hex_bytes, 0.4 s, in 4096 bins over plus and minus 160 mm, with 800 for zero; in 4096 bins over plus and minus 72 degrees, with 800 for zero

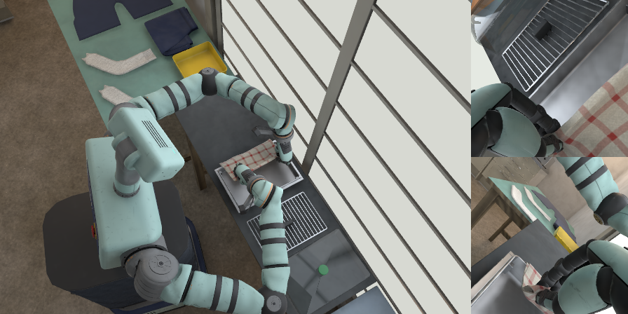R 6 1239 525, -15 95 26, -47 -30 83, 0, tips 12 38 102, 18 46 105, 3 47 103. L 138 1238 595, -15 95 26, -46 -30 83, 0, tips 9 -36 103, 18 -40 105, 2 -46 105. Base. Camera 1308, 0 90 43, 100 1 0

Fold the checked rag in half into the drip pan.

80A6DA8897D67FE7FFFFF80080080080080080080080080080B6E08947DD7FA7FBFFF800800800800800800800800800800800800
